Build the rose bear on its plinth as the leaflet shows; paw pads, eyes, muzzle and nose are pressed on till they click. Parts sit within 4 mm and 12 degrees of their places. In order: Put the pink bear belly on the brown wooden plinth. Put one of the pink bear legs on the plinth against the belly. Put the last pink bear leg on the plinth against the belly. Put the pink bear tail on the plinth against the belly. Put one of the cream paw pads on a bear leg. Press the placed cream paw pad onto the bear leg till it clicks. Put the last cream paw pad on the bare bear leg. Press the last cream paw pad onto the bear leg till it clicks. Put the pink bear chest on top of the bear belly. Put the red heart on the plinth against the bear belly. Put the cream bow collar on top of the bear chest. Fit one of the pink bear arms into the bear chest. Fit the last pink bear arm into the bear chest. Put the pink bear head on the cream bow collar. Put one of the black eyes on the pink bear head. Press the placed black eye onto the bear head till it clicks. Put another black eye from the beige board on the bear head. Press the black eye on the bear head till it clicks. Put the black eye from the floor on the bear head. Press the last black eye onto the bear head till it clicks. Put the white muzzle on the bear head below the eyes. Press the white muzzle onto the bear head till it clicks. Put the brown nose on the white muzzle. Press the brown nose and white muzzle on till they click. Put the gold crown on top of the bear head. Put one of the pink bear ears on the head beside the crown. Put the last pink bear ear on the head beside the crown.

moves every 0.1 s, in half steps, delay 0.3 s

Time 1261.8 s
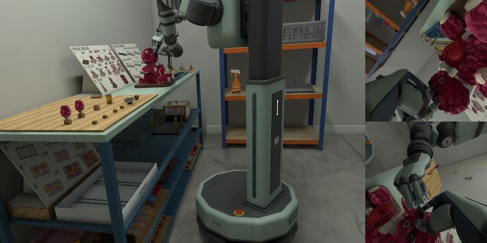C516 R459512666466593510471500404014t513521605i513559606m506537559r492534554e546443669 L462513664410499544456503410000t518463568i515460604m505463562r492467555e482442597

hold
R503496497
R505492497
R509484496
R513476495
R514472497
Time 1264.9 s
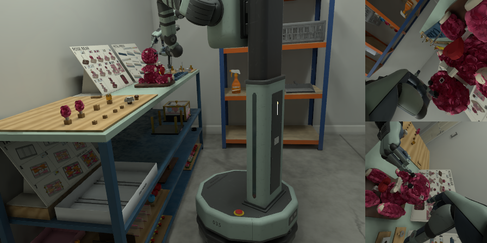C516 R458506697481596519424498435060t512490603i512587604m505537562r492534555e549444673 L462513664410499544456503410000t518463568i515460604m505463562r492467555e482442597

R451522443502496502500
R466512440502494498500
R482506447499494496500
R493500461497496497500
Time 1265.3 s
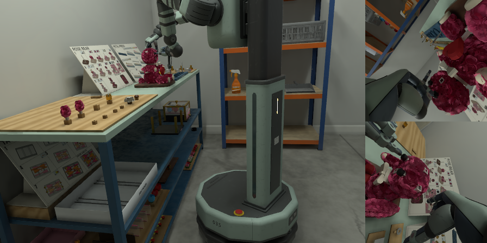C516 R446513696481596522418497443060t512490603i512587604m505537562r492534555e539457668 L462513664410499544456503410000t518463568i515460604m505463562r492467555e482442597

R500498471497498497500
R502498481497500497500
R503498487
hold
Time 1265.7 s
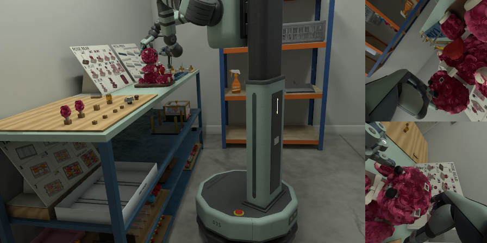C516 R442515686483597520420499440060t512490603i512587604m505537562r492534555e534460663 L462513664410499544456503410000t518463568i515460604m505463562r492467555e482442597

hold
hold
hold
hold
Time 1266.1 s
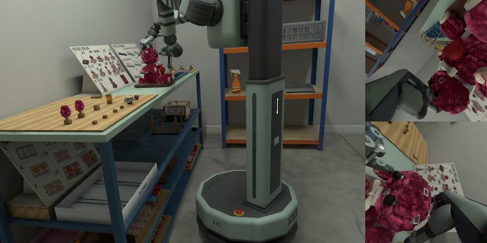C516 R442515685485597519420499440060t512490603i512587604m505537562r492534555e534459662 L462513664410499544456503410000t518463568i515460604m505463562r492467555e482442597

R507500494
hold
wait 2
R505500497
R509500496
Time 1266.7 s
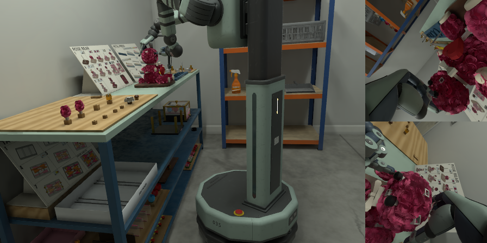C516 R442515684485597519420499440060t512490603i512587604m505537562r492534555e534458663 L462513664410499544456503410000t518463568i515460604m505463562r492467555e482442597

R509498496
R509496496
R509498494
R509500494
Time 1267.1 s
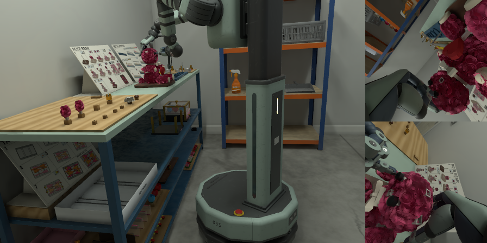C516 R443515684485597519420499440060t512490603i512587604m505537562r492534555e535457663 L462513664410499544456503410000t518463568i515460604m505463562r492467555e482442597

R507498496 L500500498
R509498496
R509498496 L500498500
R509500496i501502499
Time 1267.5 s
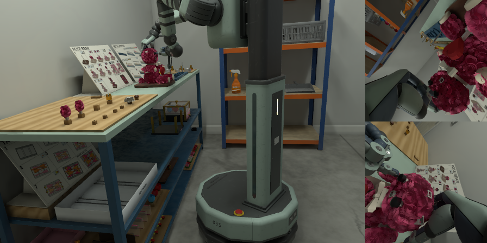C516 R444515684485597519420499440060t512490603i512587604m505537563r492534555e536455664 L462513664410499544456503410000t518463568i515460604m505463562r492467555e482442597

hold
hold
Ri501502500 L502498498
hold
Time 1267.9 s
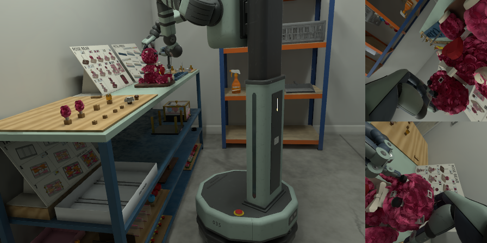C516 R445515684484597519420499440061t512490603i512589604m505537563r492534555e537453665 L462513664410499544456503410000t518463568i515460604m505463562r492467555e482442597

R507500494
R509500494i501501500
Ri500499500 L500498498
R507500494 L498498498i500499500
R508502492i500498501m500499499
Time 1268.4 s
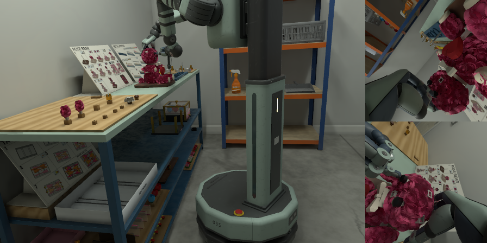C516 R445515684485597519420499440061t512490603i513590603m505537563r492534555e537453665 L462513664410499544456503410000t518463568i515460604m505463562r492467555e482442597

R508502492 L498498498
Ri500498501
R507504494i501497501 L498500498
hold
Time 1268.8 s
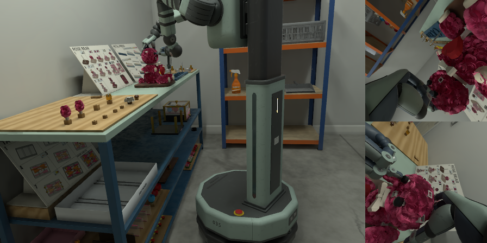C516 R446514684484597519420499440061t512490603i513590603m505537562r492534555e538452665 L462513664410499544456503410000t518463568i515461604m505463562r492467555e482442598

Ri502497501
Ri502497501m500501501
Li499497501
R507506494 L496498499
R509506494i502497501
R508506492m500500501 L494498499
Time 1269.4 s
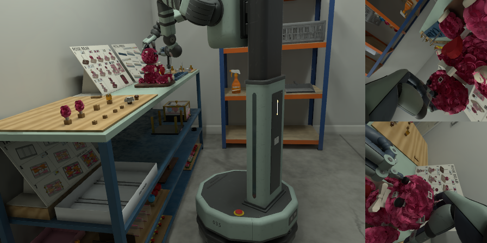C516 R446514684484597519420499440061t512490603i512590603m505536562r492534555e538451665 L461513664410499544456503410000t518463568i515461604m505463562r492467555e482442598

R508506492i502496501 Li499497501
R510508492i502494502 L492498502i499496501
R510508492i503492503
Ri503490503
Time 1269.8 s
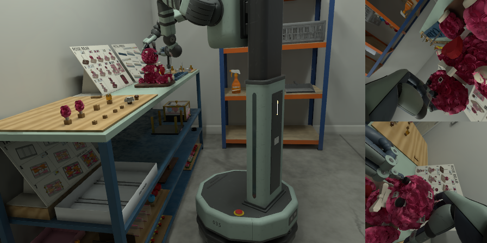C516 R447514684484597519419498441062t512490603i512590603m505537562r492534555e539451666 L461513664410500544456503410000t518463568i515461604m505463562r492467555e482442598

Ri503488504m499500502
Ri503487504
Ri504486504
Ri504485504
Li499494502
Li499495501
Rm500500501 Li499494502
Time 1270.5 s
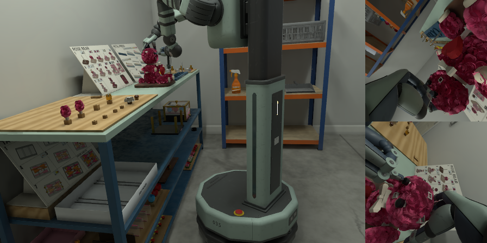C516 R447514683484597519419498441061t512490603i512589603m505536562r492534555e539450666 L461513664410500544456503410000t518463568i515462604m505463562r492467555e482442598

L490498502i499494501
Ri505486504 Li499495501
hold
Rm501501501 Li499493502
Li499493502
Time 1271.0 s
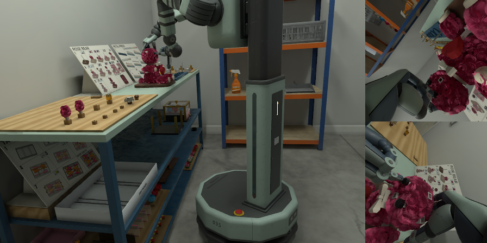C516 R447514683483597519419498441060t512490603i512589603m505536562r492534555e539450666 L461513664410500544456503410000t518463568i515461604m505463562r492467555e482442598

hold
R513510495 L488498503
Li499493502
R515510493i506486504 L486498503
Li499492502
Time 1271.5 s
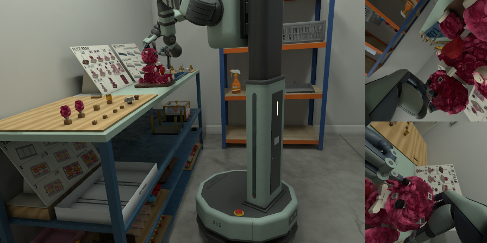C516 R447513683483597519419498441061t512490603i512589604m506536562r492534555e539450666 L461513664410500544456503410000t518463568i515461604m505463562r492467555e482442598

R517512492 L484498503
Rm499500501 L482498504
R519512492i507485504 L482496504i499492502
R518512490m499500500 Li499493501
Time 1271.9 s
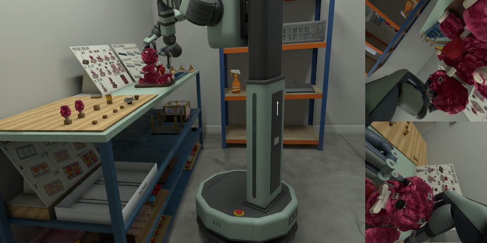C516 R447513683483597519419498442061t512490603i511590603m506537563r492534555e540449666 L461514664410500545455503411000t518463568i514460604m505463562r492467555e483442598

Li499492501
Rm500499500
Ri508484505 Li499492501
hold
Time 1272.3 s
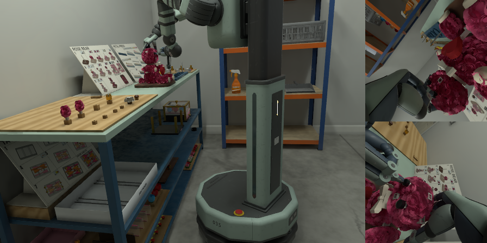C516 R448513683484597520418498442062t512490603i511591603m505537563r492534555e540448666 L461514664411500545455503411000t518463568i515460604m505463562r492467555e483442598

R513512493m500499500 Li499491502
R509512494 L486496501i499491502
R505514495i509483505 L490498500
R501512496 L494498501i498490502
R498512498 L496498501
R498512498 L500498500
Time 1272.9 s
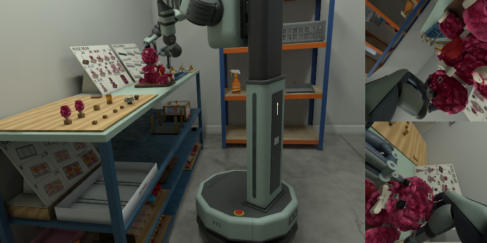C516 R447513683484597519419498442061t512490603i512591603m505536563r492534555e540448666 L461514664411500545455503411000t518463568i514459605m505463562r492467555e483442598

R498512500 L502496500
R498512502i503489502 L504496499
R500510502 L508498498
R500508500i500493501 L512498497i499495500
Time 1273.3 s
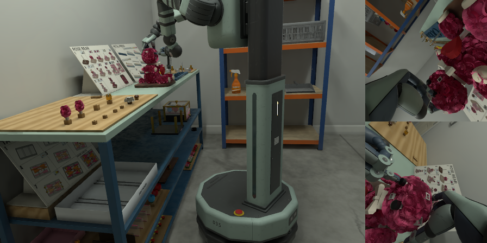C516 R445513683483597519419497441058t512490603i517585606m505536563r492534555e538451665 L461514664410499544456503410000t518463568i514456606m505463562r492467555e482442598

R498506500 L518500496500498500500i500501500
R498504500i499496501 L521502495500494500500i501505499
R500502500i498497500 L521500495500488500500i501505499
R500500498i498498500 L521498493500482500500i501504499
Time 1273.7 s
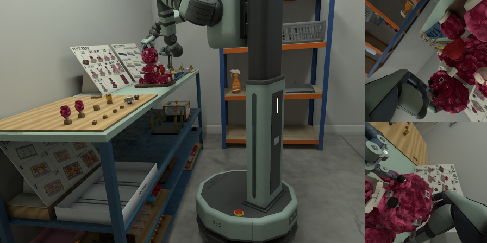C516 R443514684484597518420498440056t512490603i519579606m505536563r492534555e536455664 L463513663410499544456503410000t518463568i513454606m505463562r492467555e482442597

Ri498499500 L515498495500484500500
Ri497508499
Ri497511498
Ri497511497 L504498499
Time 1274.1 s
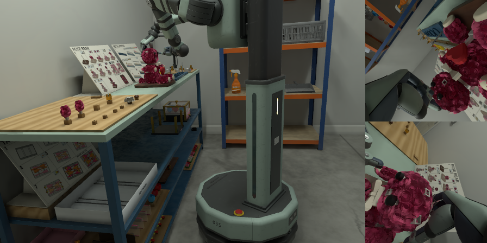C516 R443515684485597519420499440054t512490603i517576607m505536563r492534555e534458663 L467514662406500534466503406000t518463568i515459605m505463562r492467555e473449594

hold
hold
hold
hold
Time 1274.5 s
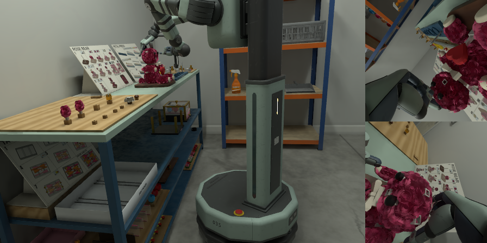C516 R443515684485597519420499440060t512490603i513587605m505536563r492534555e534458663 L468513662406500533467503406000t518463568i515460605m505463562r492467555e471452593

Lt500499505i499494501
Lt498505523i497479504
Lt496525536i498467503
Lt496541531i499459499
Lt496542515i500471497
Lt498526502
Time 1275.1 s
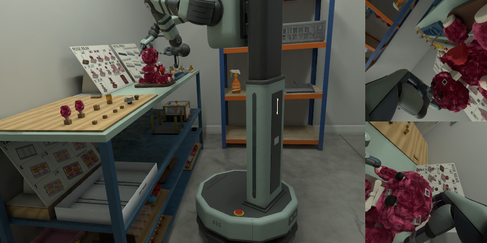C516 R442515684485597519420499440060t512490603i513588604m505536563r492534555e534458663 L468513662406500533467503406000t518463574i514455606m505463562r492467555e471451593

Lt499512498i500491497
Lt500505498
Lt500503499
hold
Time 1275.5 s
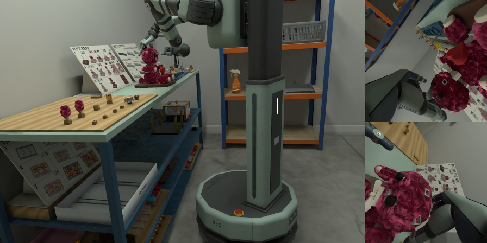C516 R442515684485597519420499440060t512490603i513588604m505536563r492534555e534458663 L468513662406500533467503406053t513505605i513417605m505463562r492467555e471451593

hold
hold
hold
hold
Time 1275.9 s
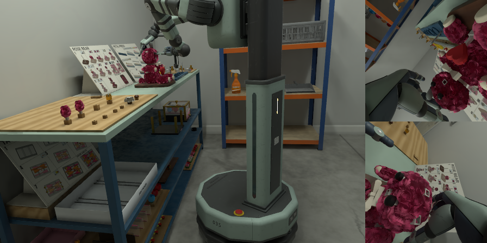C516 R442515684485597519420499440060t512490603i513588604m505536563r492534555e534458663 L468513662406500533467503406061t512510603i513411604m505463562r492467555e471451593

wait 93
Lt500493501i500509502
L498498498500498500500t500490501i500512502
L496498501t500487501i500514501
L494500501500498502500t500488500i500512500
L492500502500496502500t500488500i500511500
L491500504500496500500t500488500i500511500
L489500505t500488500i500511500
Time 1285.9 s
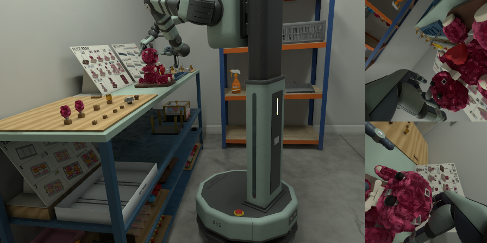C516 R442515684485597519420499440060t512490603i513588604m505536563r492534555e534458663 L467513662405500532468503405046t512501604i513422605m505463562r492467555e470452592

L488498503500498500500t500489500i500510500
L490496502t500491500i500505500
L495498503t500498500i500504500
L496498501t500497500
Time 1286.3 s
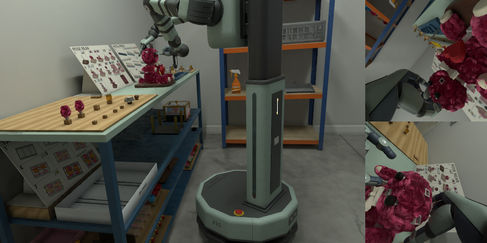C516 R442515684485597519420499440060t512490603i513588604m505536563r492534555e534458663 L465514663405499530470503405025t513487605i513436605m505463562r492467555e469454592

L496500501t500497499i500506499
Lt500499500i500501500
Lt500497500i500503500
L498498498t500501500i500499500
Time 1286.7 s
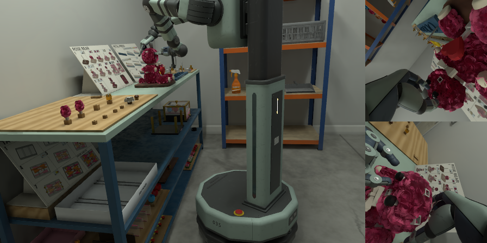C516 R442515684485597519420499440060t512490603i513588604m505536563r492534555e534458663 L463514664404499529471503404015t513480605i513442605m505463562r492467555e469454591

L494498499
L492498500t500501500
L494498499
L496498501
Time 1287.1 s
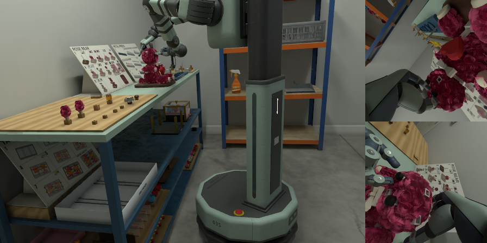C516 R442515684485597519420499440060t512490603i513588604m505536563r492534555e534458663 L462514664404499529471503404011t513478604i513444605m505463562r492467555e469454591

L496498501
hold
hold
Lt500498500
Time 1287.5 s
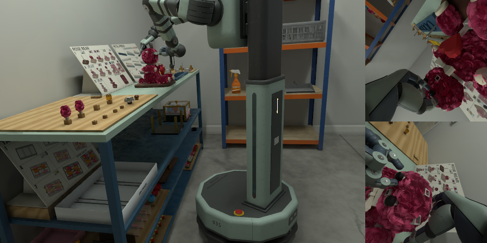C516 R442515684485597519420499440060t512490603i513588604m505536563r492534555e534458663 L460514665404499529471503404013t513479604i513443605m505463562r492467555e469453591

L502500500t500495500i499503500
hold
Lt500496500i500503500
Lt500496500i500504500
Lt500496500
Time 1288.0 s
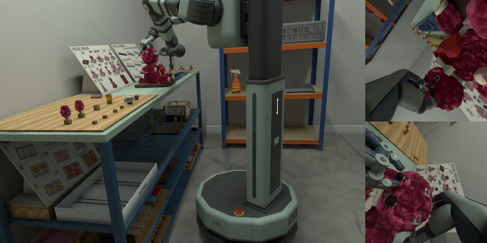C516 R443515684485597519420499440060t512490603i513588604m505536563r492534555e534458663 L460514665404499529471503404011t513477604i513444605m505463562r492467555e469453591

Lt500496500i500504500
Lt500499500i500501500
Lt500496499i500504499m500500499r500499499
Li501504499m500500497r500500498
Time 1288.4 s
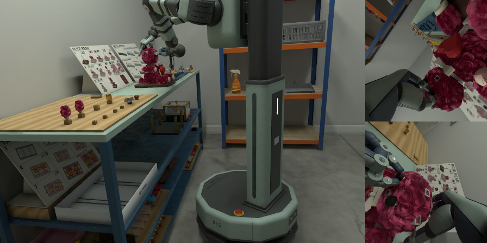C516 R442515684485597519420499440060t512490603i513588604m505536563r492534555e534458663 L460514665404499529471503404005t513473605i513447605m505463562r492467555e469453591

L500498500t501494499i501505499r500500497
Lm500500497
hold
Lt500495498r500499499
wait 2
L502500500
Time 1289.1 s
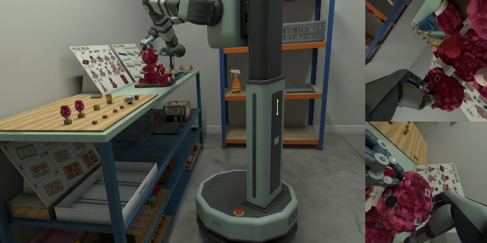C516 R443515684485597519420499440060t512490603i513588604m505536563r492534555e534458663 L460514665404499529471503404004t513472605i513448606m505463558r492466552e469453591

L504500499
L503498497
L503498497
L505498497
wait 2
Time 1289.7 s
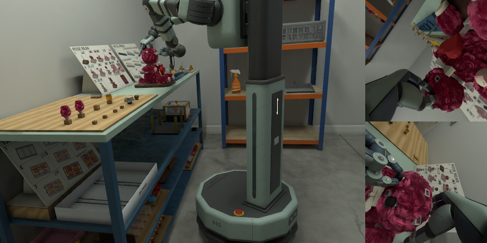C516 R442515684485597519420499440060t512490603i513588604m505536563r492534555e534458663 L460514665404499529471503404004t513472604i513448606m505463558r492466552e469454591

hold
Lt501496500m500500499r500500499
hold
L502500500t501498499i500502499
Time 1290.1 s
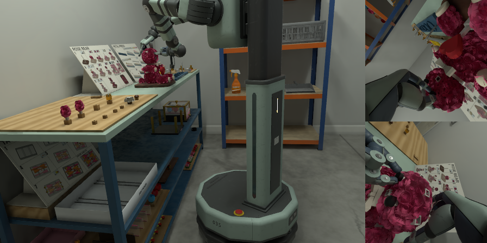C516 R442515684485597519420499440060t512490603i513588604m505536563r492534555e534458663 L461514665404499529471503404001t513471604i513450605m505463558r492466552e469454591

L506498499t500500499i500501500r500500501
L511498495i500499500m500500501r500500501
L516498488502500498500t500502500
L518496482501498494500t500505500i500495500m500500502r500500502
L514492470503496487500t500509501i499492500m500500502r500501503
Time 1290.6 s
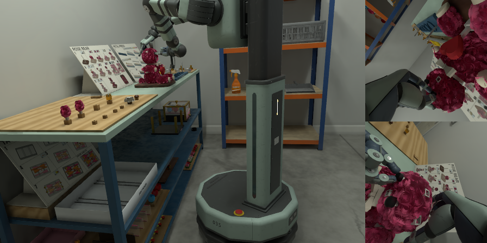C516 R443515684485597519420499440060t512490603i513588604m505536563r492534555e534458663 L462514665404499529471503404000t513469604i514451605m505463557r492466551e469454591

L509490455504494479500t500511501i499490501m500501503
R503498497 L502490444504494472500m500500502r500500502
L492496436504494471500m500500502r500500501e461496445
L479502431500496471500
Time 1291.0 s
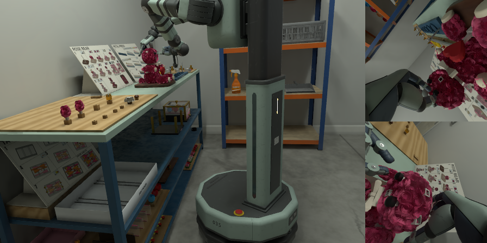C516 R443515684485597519420499440060t512490603i513588604m505536563r492534555e534458663 L465513661404504528472506404006t513473604i514447605m505463559r492466553e467454589

L468506427496496472500i500499499
L461508425496498472500
L457510424496500472500
L456510422494500473500e459530358
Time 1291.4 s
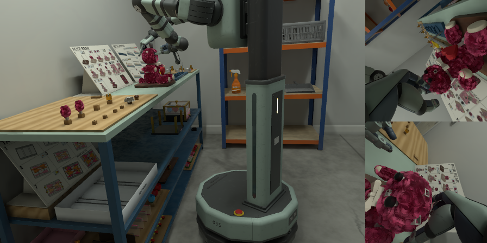C516 R442515684485597519420499440060t512490603i513588604m505536563r492534555e534458663 L463513648406525524478513403017t513481605i513440606m505464562r492466555e458453576

L458510421494500473500e461570324
L453512418494498473500e490552332
L449510417492498473500e514518358
L449510419492498473500e527510373
